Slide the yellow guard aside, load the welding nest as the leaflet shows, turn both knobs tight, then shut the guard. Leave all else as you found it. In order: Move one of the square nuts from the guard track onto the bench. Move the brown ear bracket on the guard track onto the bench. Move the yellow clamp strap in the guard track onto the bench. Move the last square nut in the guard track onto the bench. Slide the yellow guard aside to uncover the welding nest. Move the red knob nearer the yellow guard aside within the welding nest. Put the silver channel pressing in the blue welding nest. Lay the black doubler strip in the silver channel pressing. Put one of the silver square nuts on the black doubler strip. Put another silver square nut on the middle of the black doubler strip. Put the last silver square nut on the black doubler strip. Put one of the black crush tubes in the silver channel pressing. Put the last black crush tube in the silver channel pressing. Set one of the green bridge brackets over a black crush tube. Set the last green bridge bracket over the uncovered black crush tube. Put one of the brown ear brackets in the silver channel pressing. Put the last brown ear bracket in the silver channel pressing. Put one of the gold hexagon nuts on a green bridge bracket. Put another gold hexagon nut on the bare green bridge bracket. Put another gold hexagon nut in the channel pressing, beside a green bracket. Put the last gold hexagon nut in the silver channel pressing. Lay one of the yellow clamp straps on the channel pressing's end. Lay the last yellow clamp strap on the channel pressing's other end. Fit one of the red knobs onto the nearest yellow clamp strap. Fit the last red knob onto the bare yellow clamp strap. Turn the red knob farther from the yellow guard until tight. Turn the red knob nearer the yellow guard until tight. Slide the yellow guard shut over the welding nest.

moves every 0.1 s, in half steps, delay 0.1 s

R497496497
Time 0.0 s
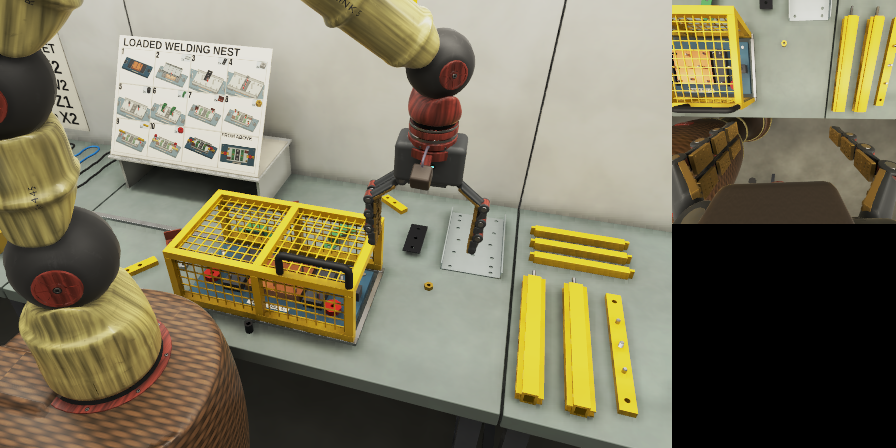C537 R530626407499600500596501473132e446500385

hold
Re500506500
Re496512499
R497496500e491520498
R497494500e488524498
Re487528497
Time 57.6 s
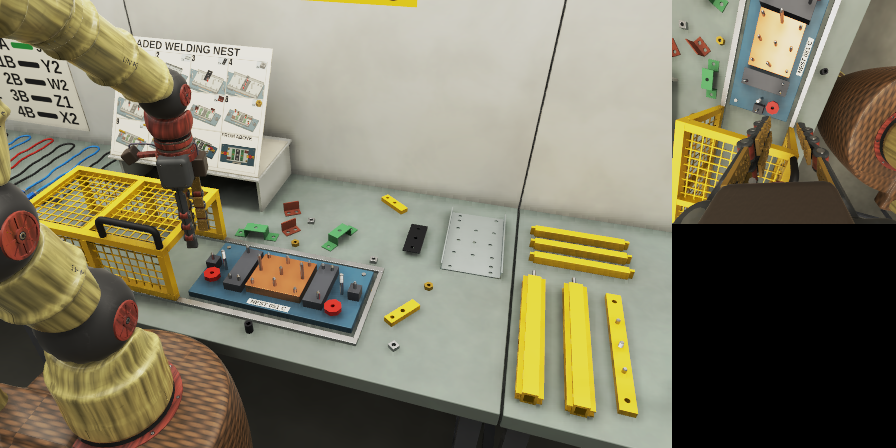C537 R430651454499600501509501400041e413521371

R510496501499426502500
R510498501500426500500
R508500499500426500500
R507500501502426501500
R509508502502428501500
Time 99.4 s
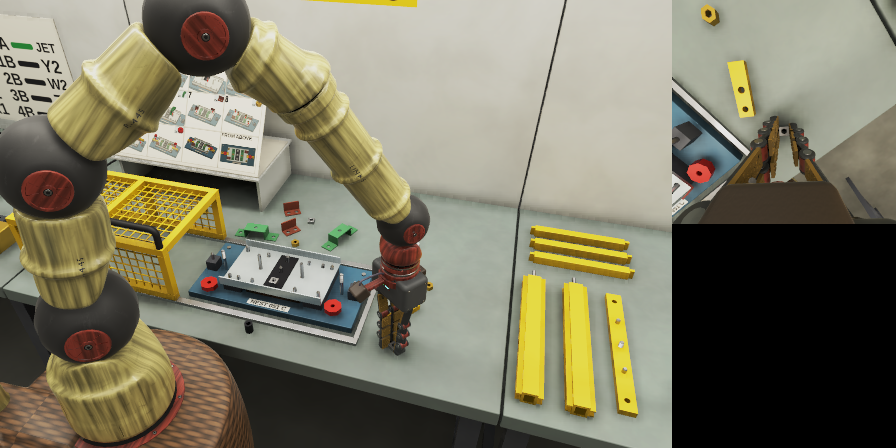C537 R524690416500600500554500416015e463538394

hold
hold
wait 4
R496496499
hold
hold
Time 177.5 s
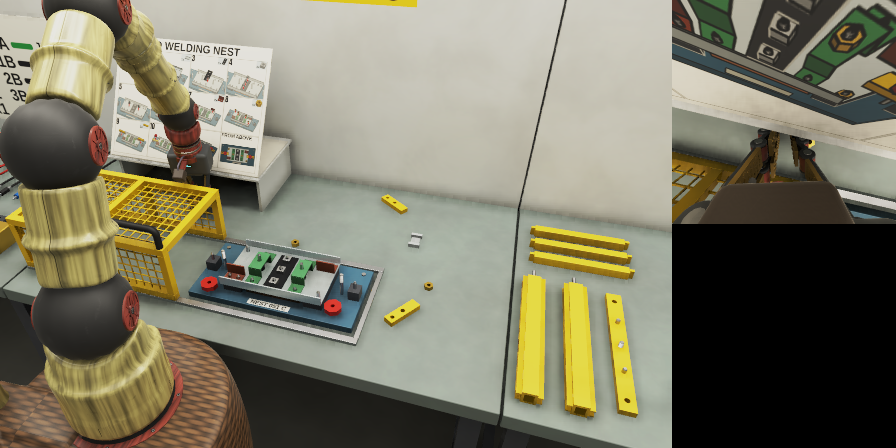C537 R414689527500599512600500495016e414546443

R526398469500510500500
R536384457498514499500
R544374453498516499500
R545378449497516500500
R549398447497518500500
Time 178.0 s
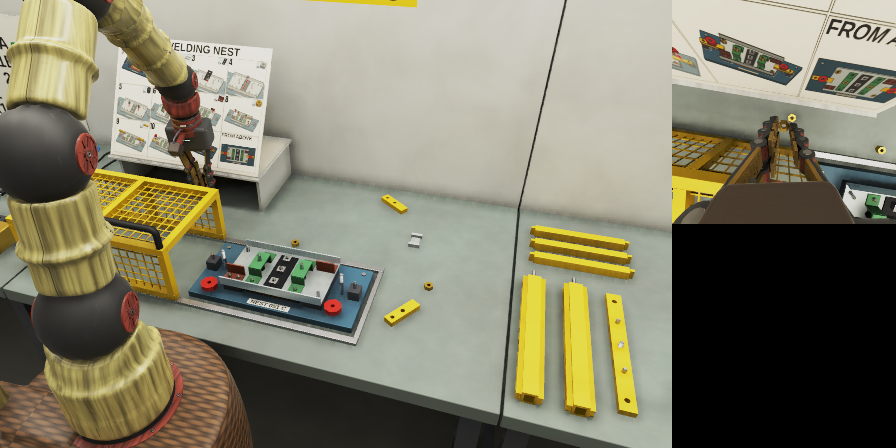C537 R422663518502599513599500485016e417531421

R553422440497522500500
R568456424497528500500
R582480407497532500500
R591504396498534499500
R593514395498536499500
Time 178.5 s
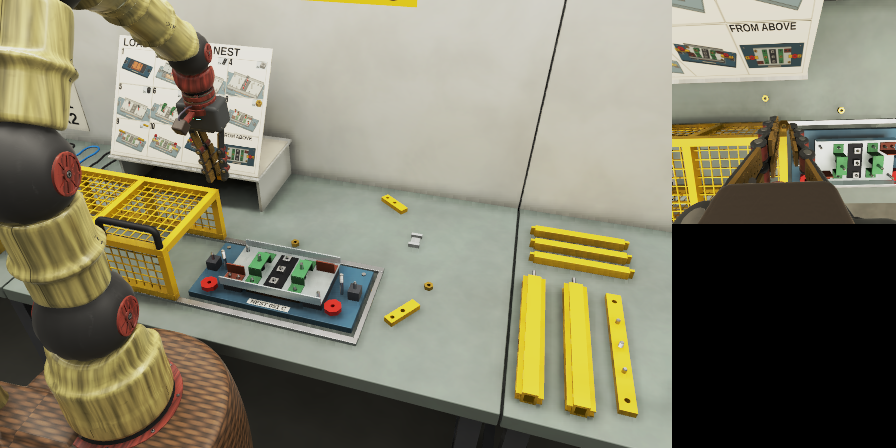C537 R435650502503599511594501467016e419525406

R590526395497536497500
R590532398497536497500
R590536398497536497500
R590536398498536499500
R590536398500536497500
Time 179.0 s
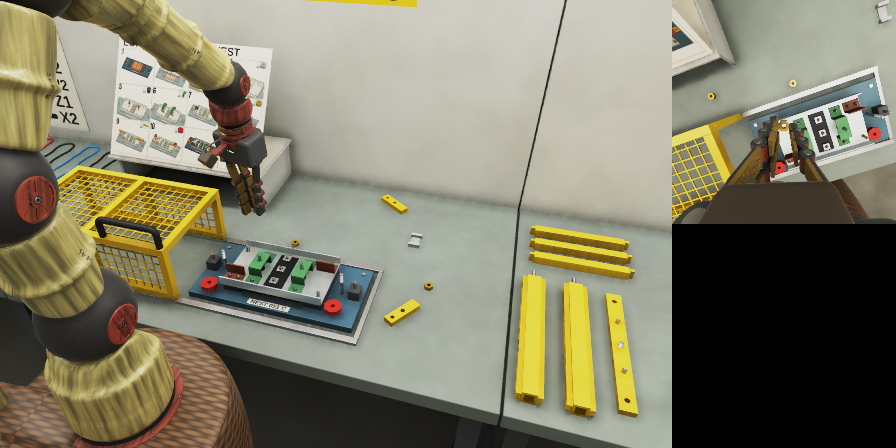C537 R460658474506599509578501437016e422524392

R588536401500534497500
R574532414498530496500
R556528432498524496500
R532516462
hold
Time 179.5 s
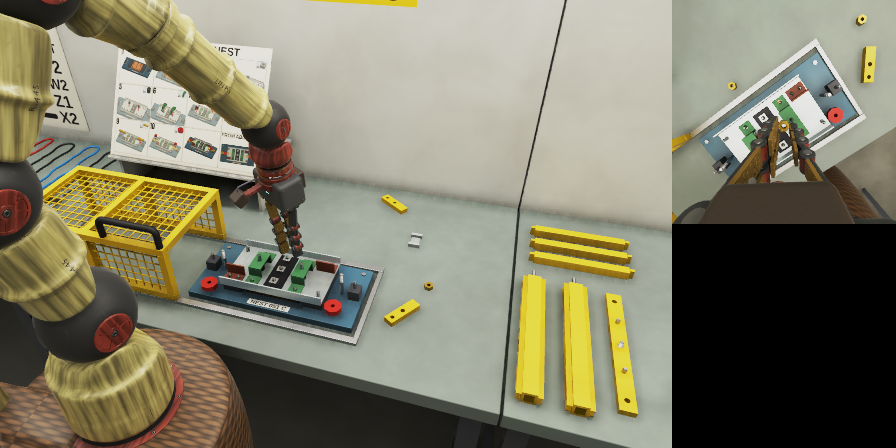C537 R477665455509599508561501421016e425525389

hold
hold
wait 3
R498498499
hold
hold
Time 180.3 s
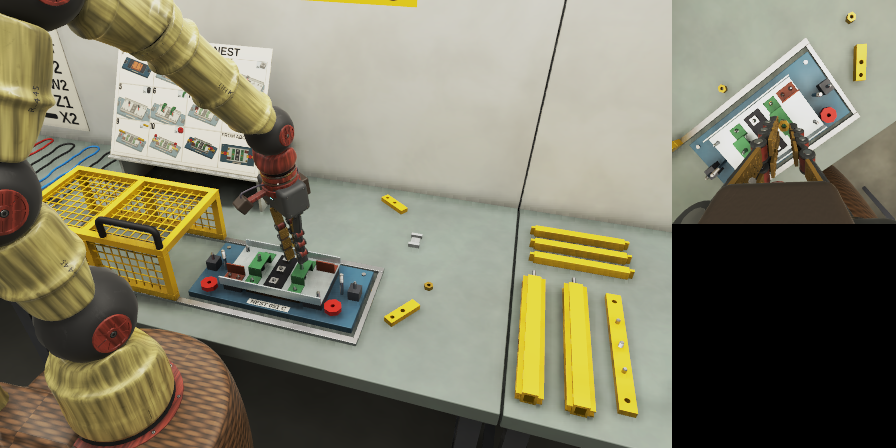C537 R478667453510599507559500420016e425525390

hold
R500506497
R498516499
R498520499
R500518500
R501518498
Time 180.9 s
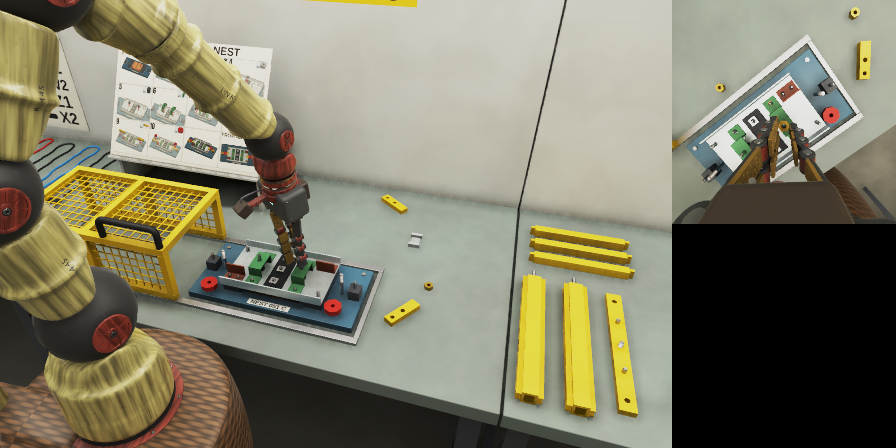C537 R478670453510599507559500420016e426526391

R500520497
R498514496
hold
hold
R498500499500500500510
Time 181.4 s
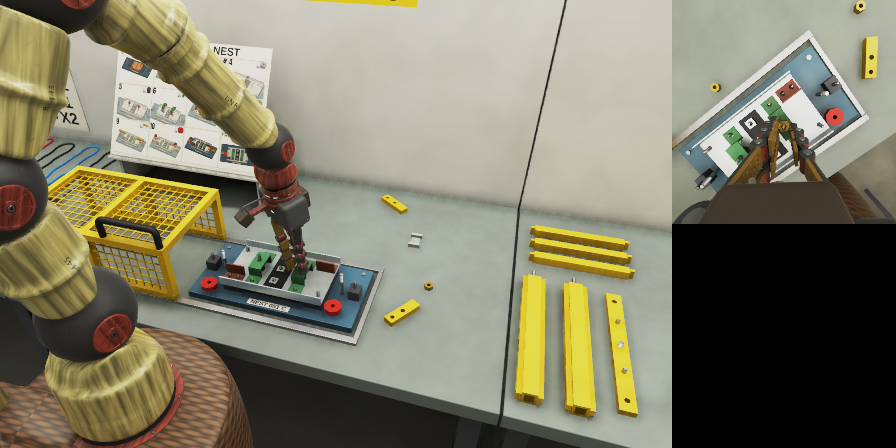C537 R478674453510599507559500420016e428527394

R498500499500500500506
hold
hold
hold
R501496498
R501492498
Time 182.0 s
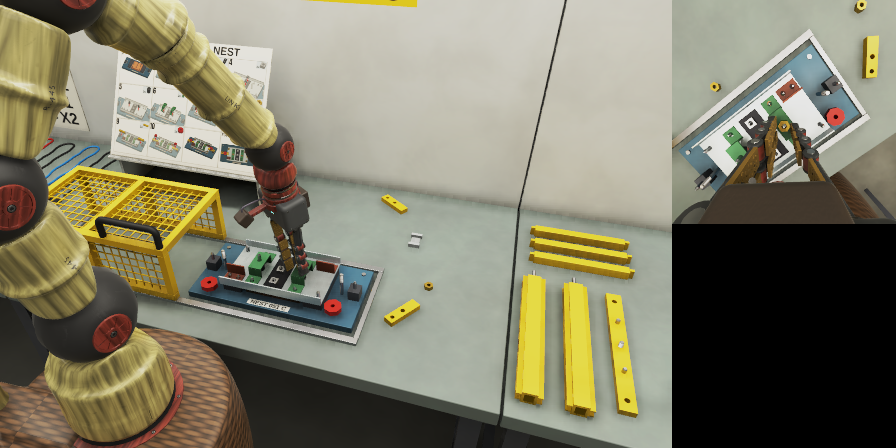C537 R478674453510599507559500420022e428527394

R501472498
R499450504500500500506
R497444519499498502500
R494454539497496503500
R492478572496494505500
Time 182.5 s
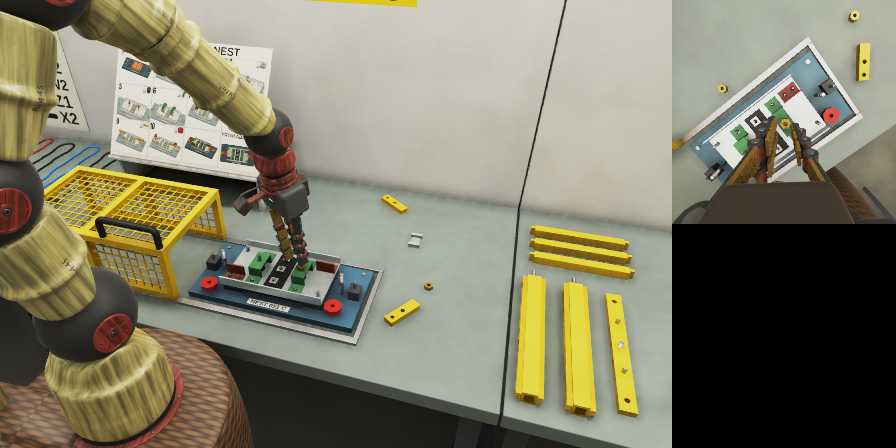C537 R478666455510599507560500420022e425525390

R491500599495492506500
R490520612494490508500
R488534612495490509500
R488552602495490509500
R490566588496492507500
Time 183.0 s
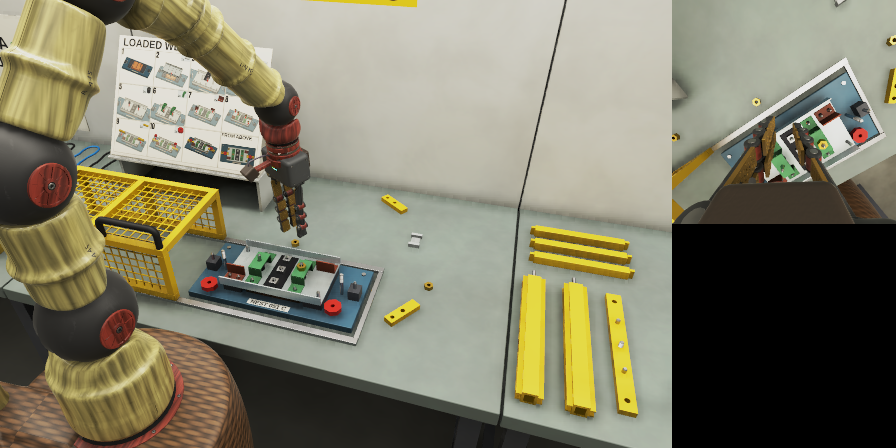C537 R476667479504600502565499424028e433529409

R492568563499494504500
R495558540502496504500
R499532517
R500510503
hold
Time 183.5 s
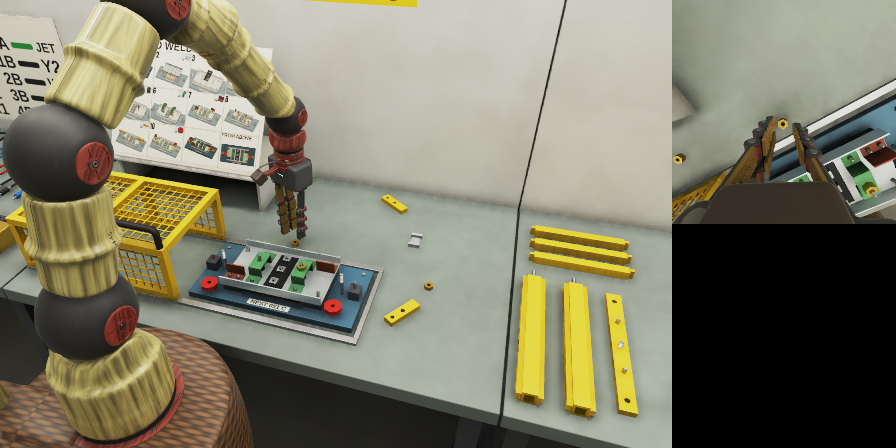C537 R474682494499600499569500427028e440540427

hold
hold
R498516499501496498500
R496532499501494498500
R497538497
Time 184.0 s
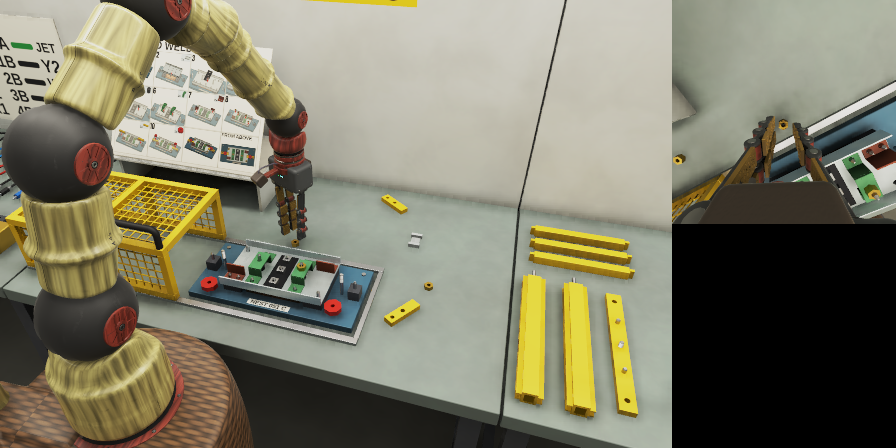C537 R474683494500600501569500428028e440540427

R500526500
R500514497500500500500
hold
hold
R498496499500500500481
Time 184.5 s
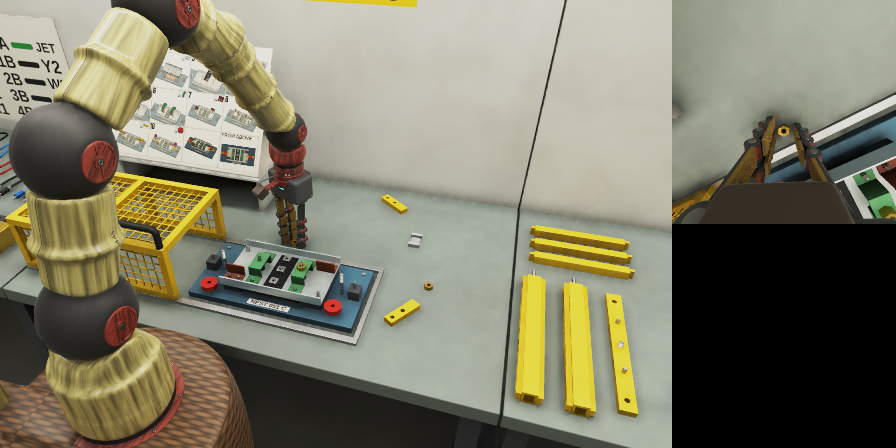C537 R474690494500600500571500429028e442543430

hold
hold
hold
hold
hold
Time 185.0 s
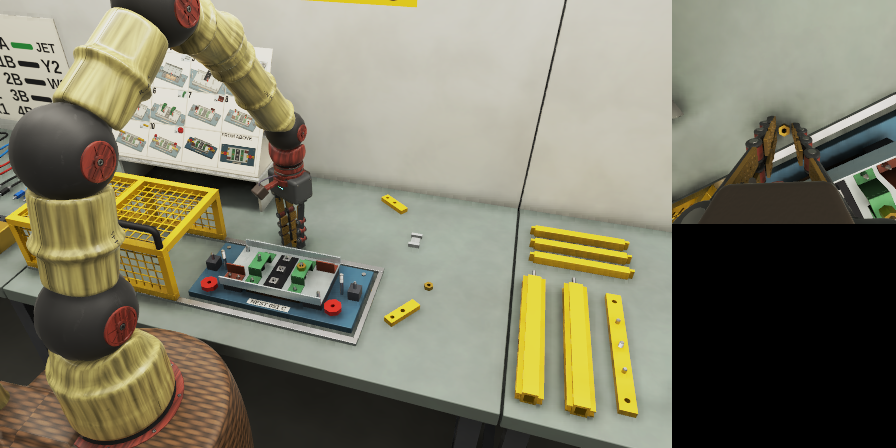C537 R474690494500600500571500429022e442543430

hold
hold
hold
hold
hold
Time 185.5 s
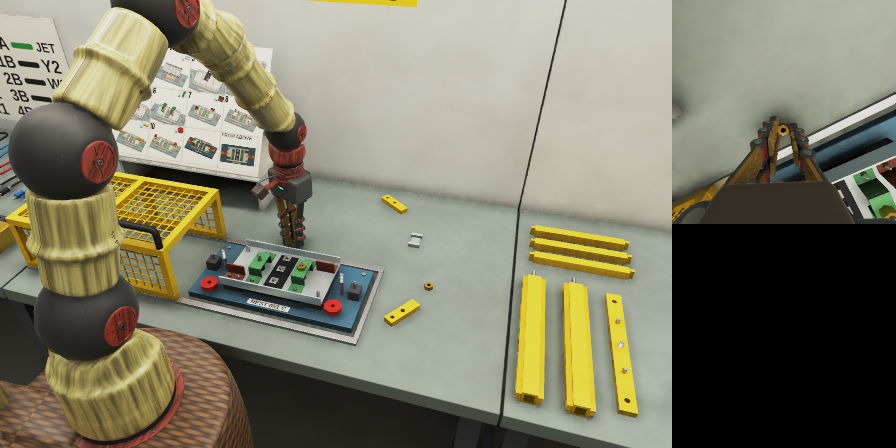C537 R474690494500600500571500429016e442543430

hold
R498474493
R493450484
R484422466
R474416444
R465422427500498500500
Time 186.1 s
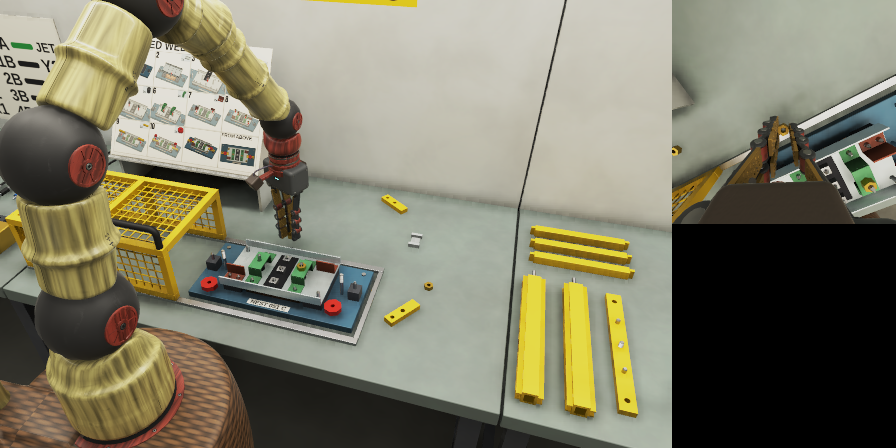C537 R471679490500600501571500429016e438538424

R458438413
R453454406
R453466406496498502500
R458484419
R469496438
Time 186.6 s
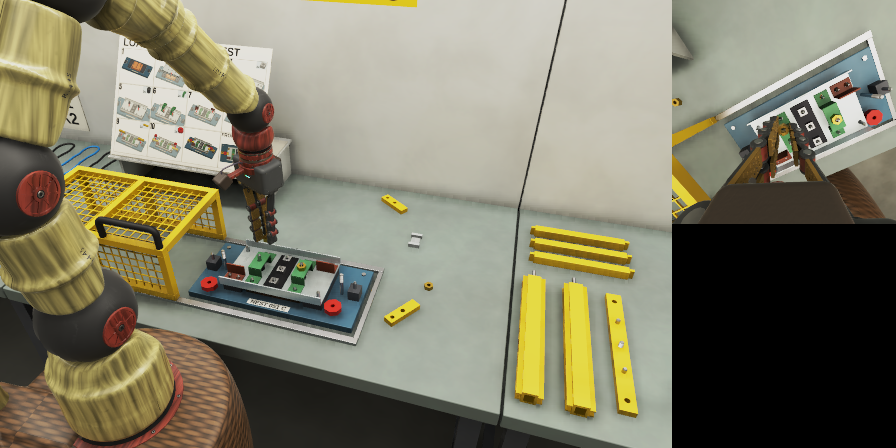C537 R461667468501600501572500430016e427527401

R483502465499500502500
R496500486
hold
hold
hold
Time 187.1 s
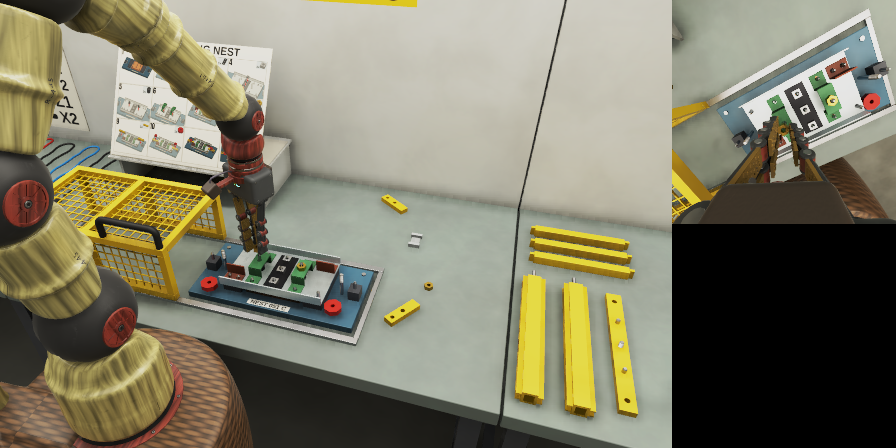C537 R458667462500600500572500431016e424525395

R500504497
R503514497
R503520497
R501518498
R500520497
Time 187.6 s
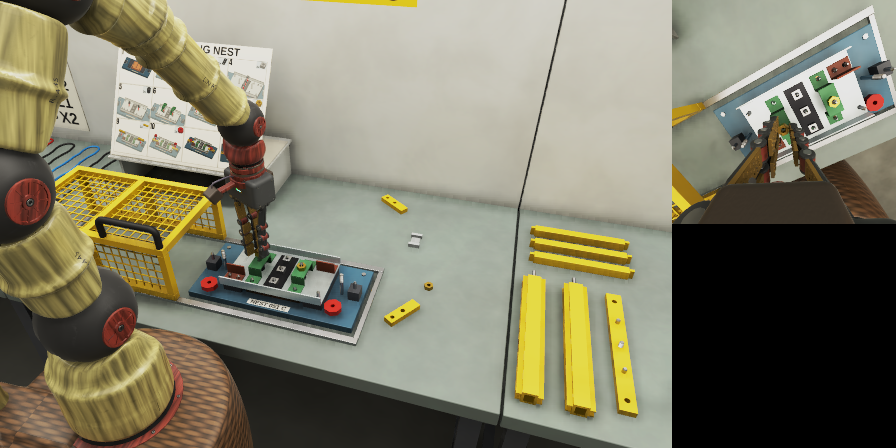C537 R458670462500600500572500431016e425526397

R500520497
R500514497
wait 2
R500498497500500500510
R500498497500500500506
hold
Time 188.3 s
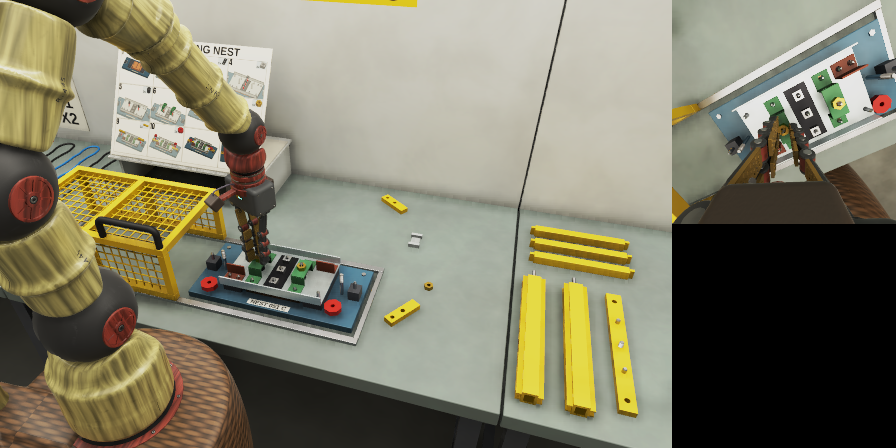C537 R458674462500600500572500431016e426527399

hold
hold
hold
R501492498
R500468500
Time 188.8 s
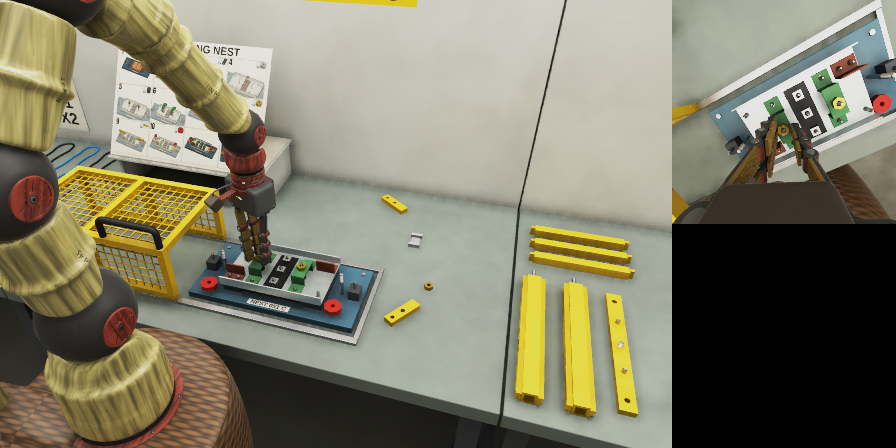C537 R458674462500600500572500431022e426527399

R495440506500500500506
R483424527500498500500
R468424551500494500500
R455428579500492500500
R443434596499490502500
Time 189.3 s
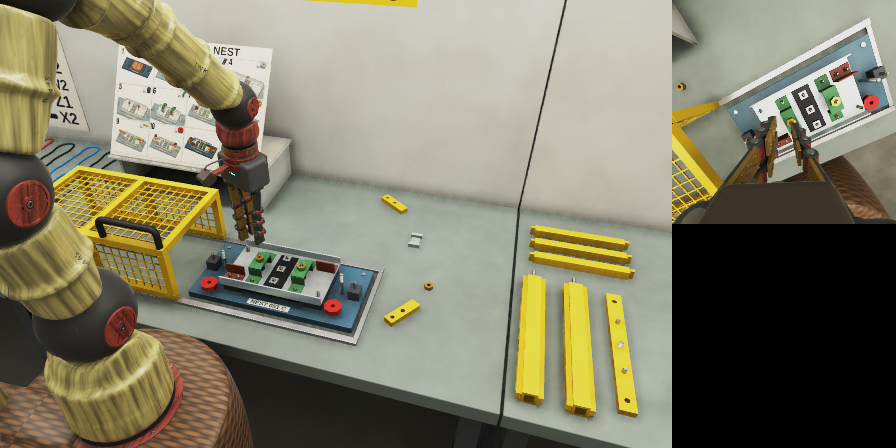C537 R455661467500600500573500432022e422524394

R439442605499490502500
R436450608502490501500
R432468610502488501500
R431486611502488501500
R438508602500490503500
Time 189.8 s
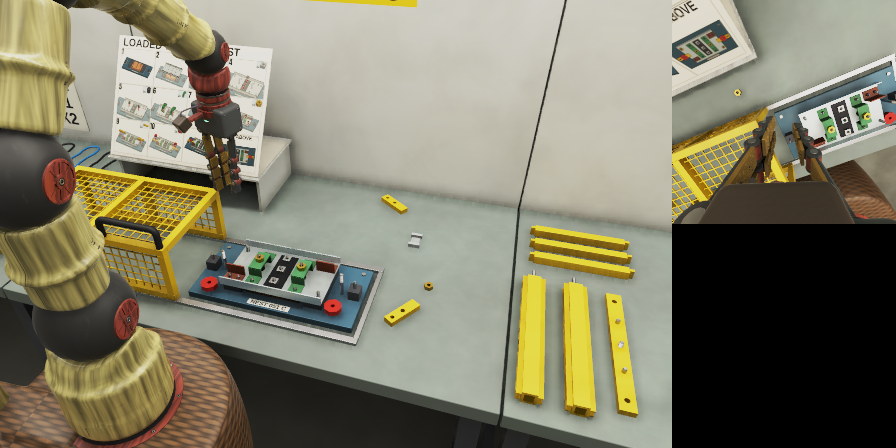C537 R438647496501600500580499439028e420526410

R450524588502492501500
R462558565502494501500
R472590547503494503500
R478618536
R482624534502496501500
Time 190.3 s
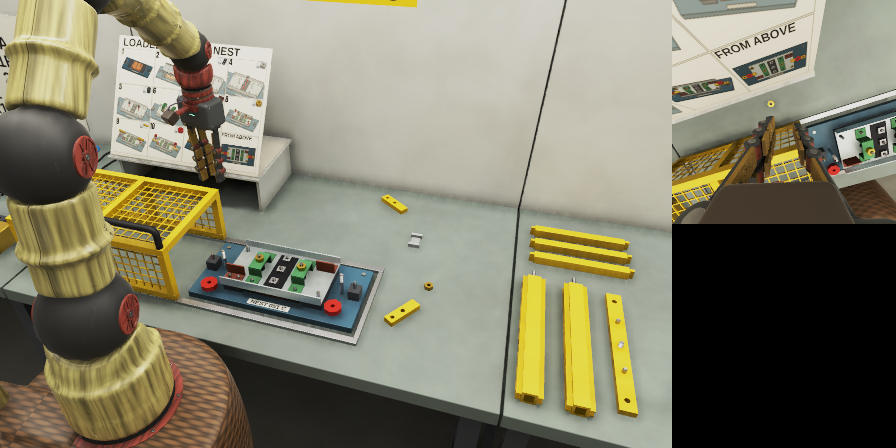C537 R428658514501600499583499444028e419533426

R483610527
R487584518503498500500
R494546508504498501500
hold
hold
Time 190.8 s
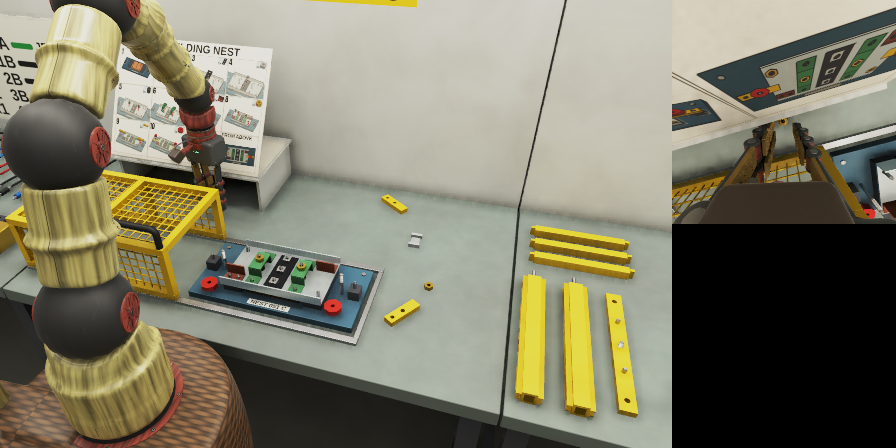C537 R424682520500600500584500446028e419544441

hold
R501500498
hold
hold
R503498497
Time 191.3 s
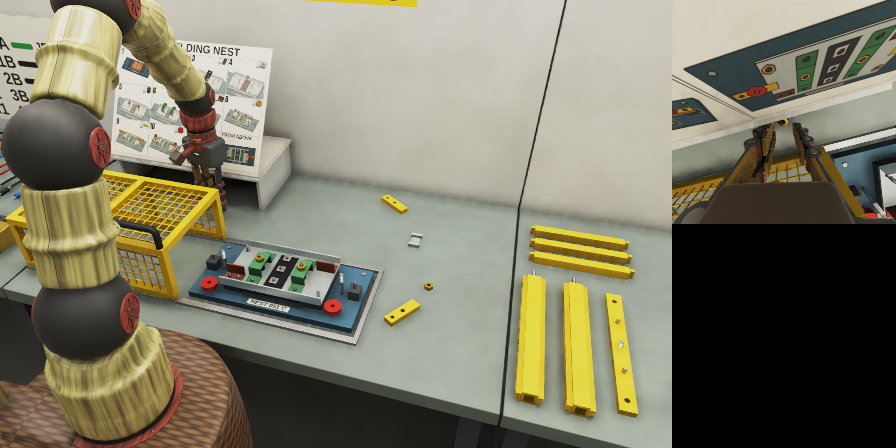C537 R424682520500600500584500446028e419544441

hold
hold
hold
R498514496
R495530493500498500500
R495536493
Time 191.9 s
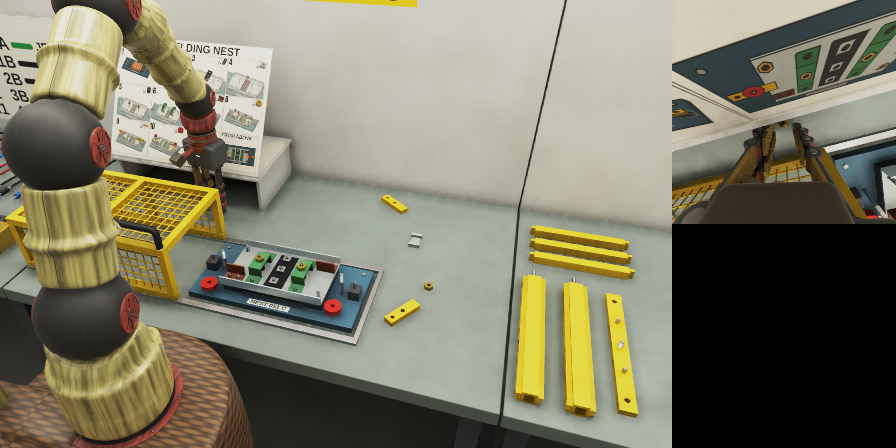C537 R424684520500600500584500446028e419544441

R497526497
R500512497
hold
hold
R501496498500500500481
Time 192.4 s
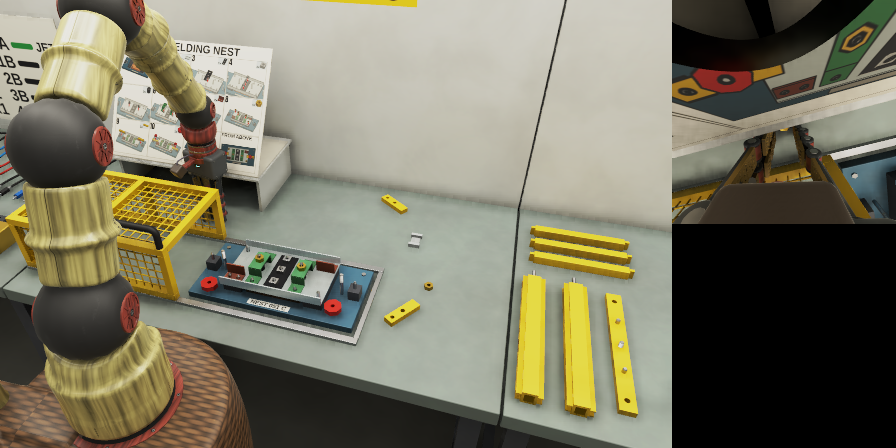C537 R423690520500600500585500447028e418547444

hold
hold
hold
hold
R503496497
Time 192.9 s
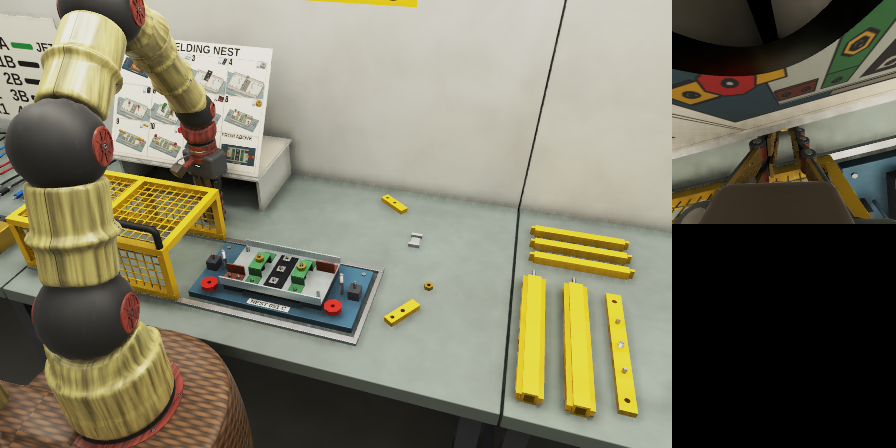C537 R423690520500600500585500447017e418547444

hold
hold
hold
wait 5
R500494497
hold
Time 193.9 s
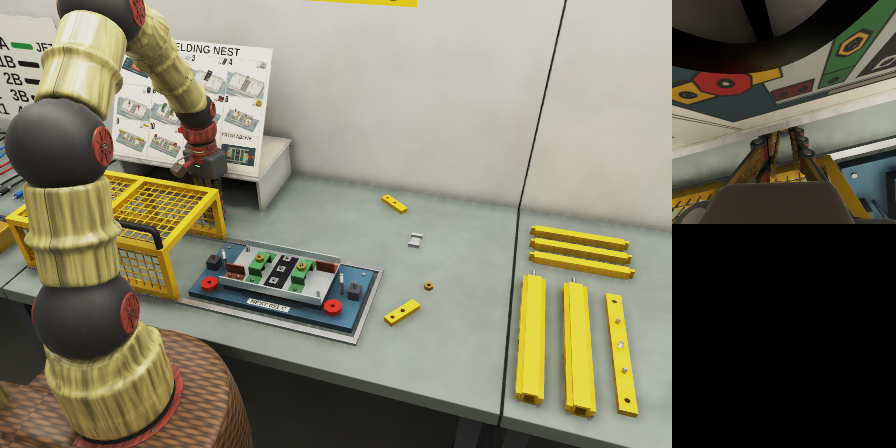C537 R423690520500600500585500447016e418547444

hold
hold
R505468494
R506434489500498500500
R510394482503496500500
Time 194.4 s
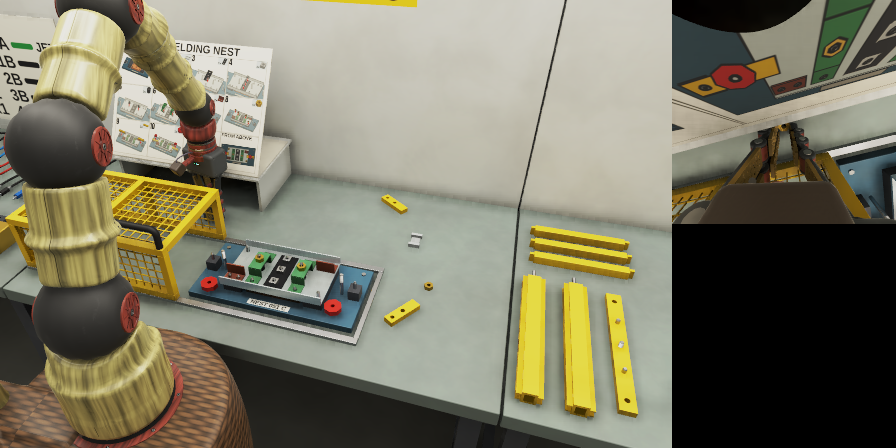C537 R423686519500600500585500447016e418546443

R515376473500494500500
R518366468500494500500
R520372467497492500500
R525402458497488500500
R533432444497484500500
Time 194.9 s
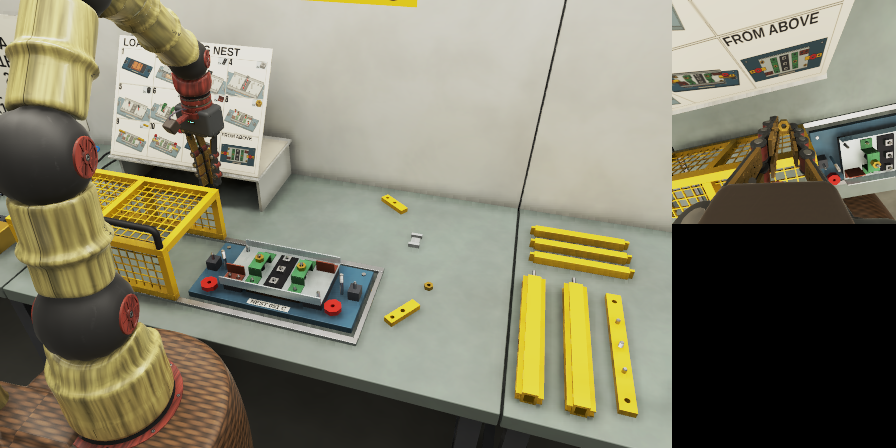C537 R427656513500600501588501452016e419532424

R549466416497480500500
R560486397498474499500
R562516391498472499500
R556540401498474499500
R550572414497478497500
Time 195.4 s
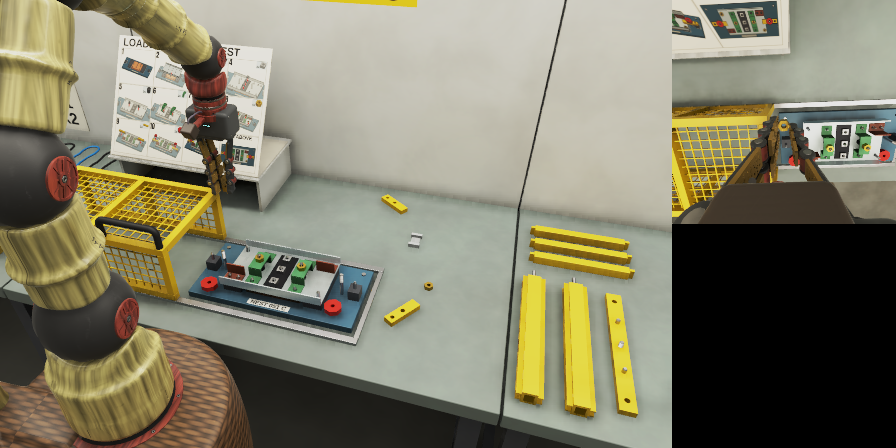C537 R439652491499600501596501470016e420525406

R546590426497480497500
R537588437498484499500
R527568452500488500500
R514536470
hold
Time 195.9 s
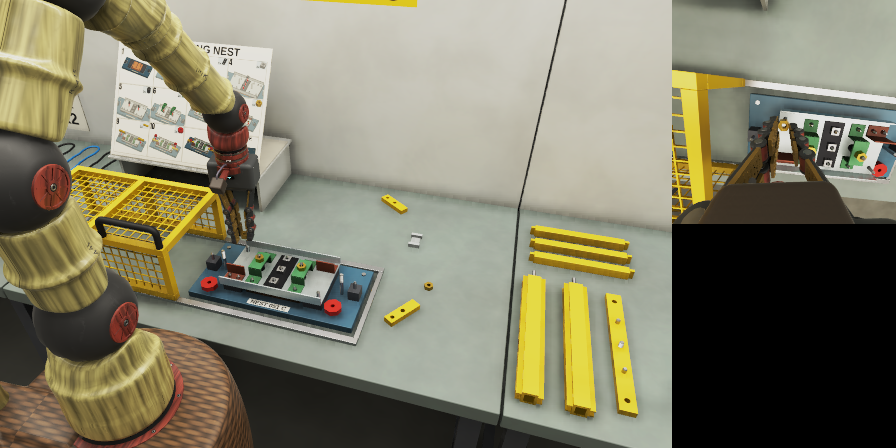C537 R449672475499600500599501484016e424528405

hold
hold
R501498498
hold
R501500498
R501508498
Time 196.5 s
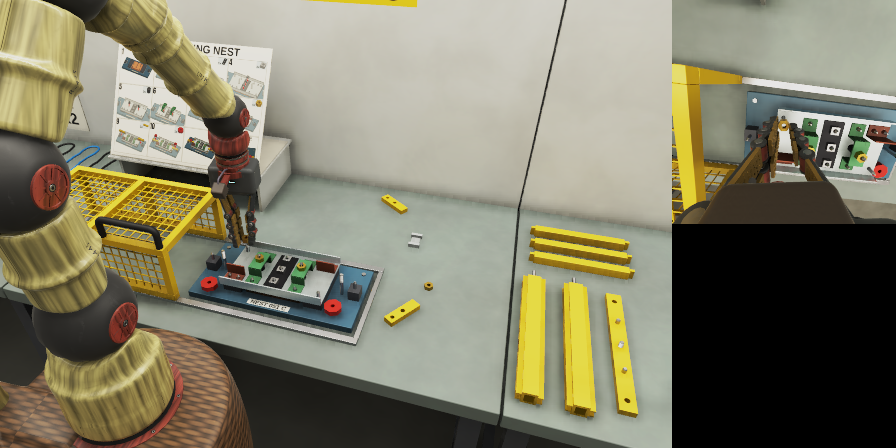C537 R449672475500600500599500484016e425528405

R501516498
R503520497
R500518497
R500520497
R500520497
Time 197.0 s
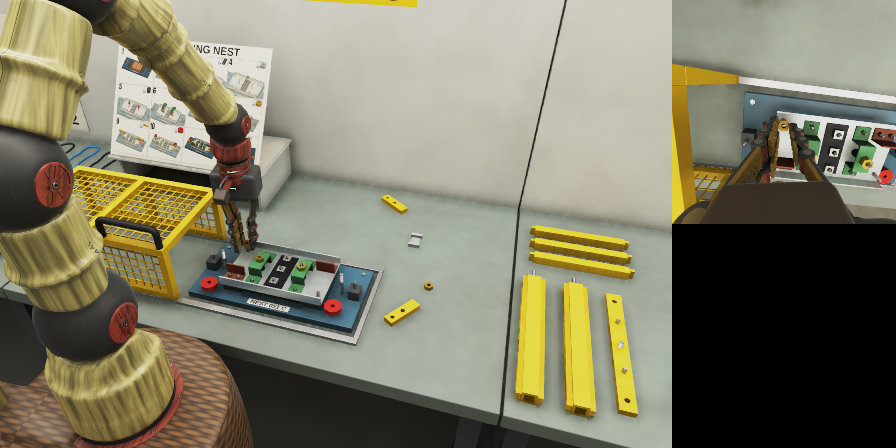C537 R449676475500600500599500484016e426530408

R500514497
hold
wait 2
R503496497500500500510
R501498498500500500506
R501498498
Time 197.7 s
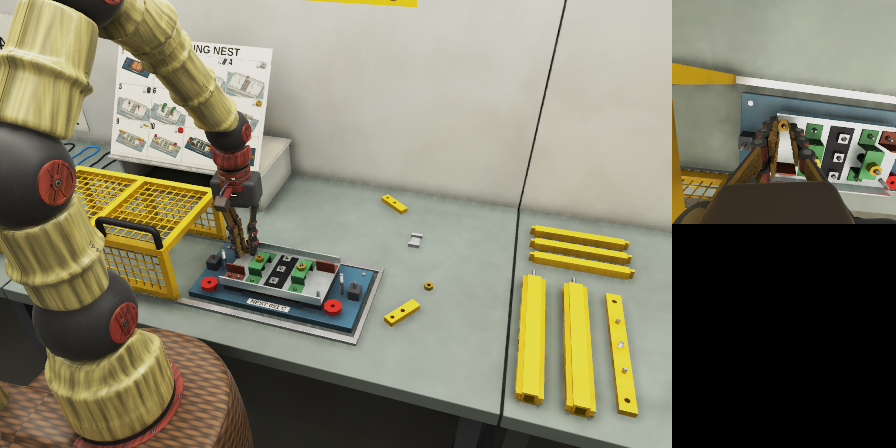C537 R449680475500600500599500484016e426531410

hold
hold
hold
R501480498
R503450497
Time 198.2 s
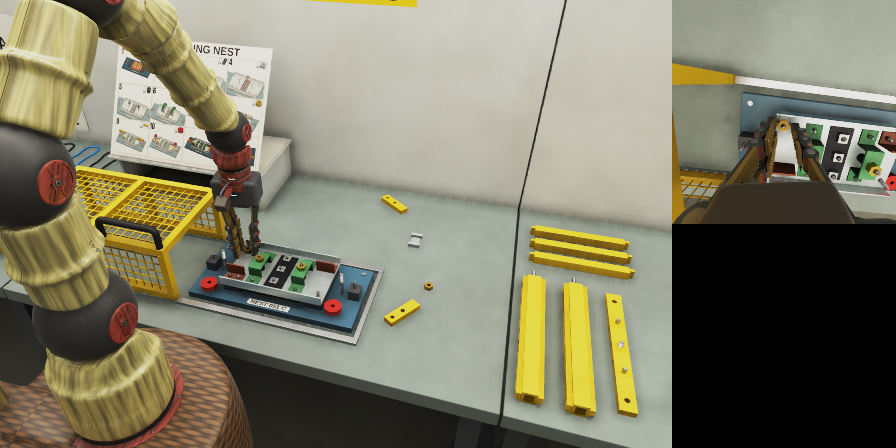C537 R449680475500600500599500484022e426531411

R518428494501502498506
R541430488500504500500
R578450482500508500500
R613474477499512502500
R637490473497514500500
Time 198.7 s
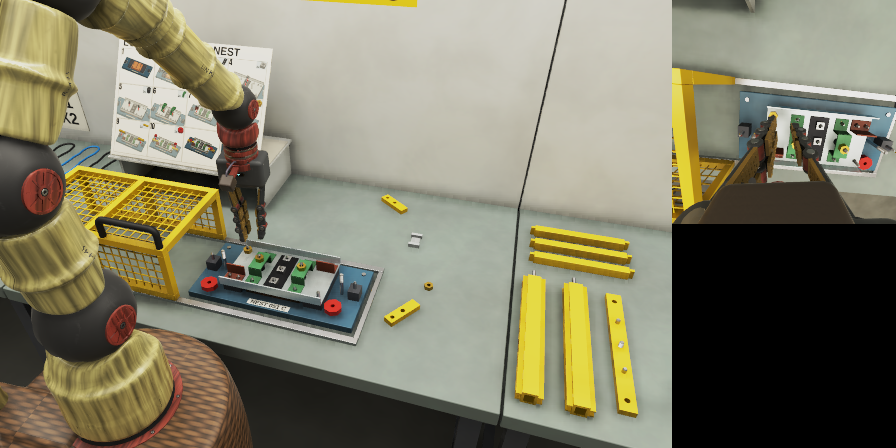C537 R456666473500600501598500482024e426526402

R644500471498514499500
R644504471500514497500
R643504468500516497500
R643508468500516497500
R642514470500514497500
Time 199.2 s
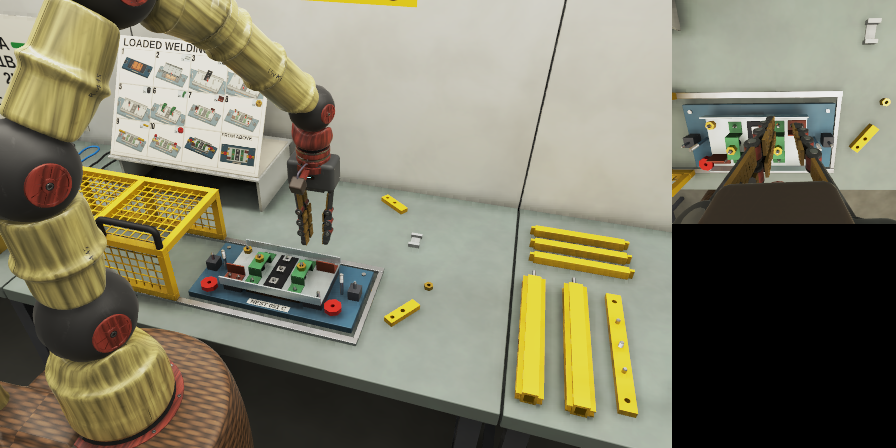C537 R491666467499600501595502470028e440529405

R638526472498514496500
R635536472498514496500
R634544471498514496500
R634546471500514497500
R620544475500512497500
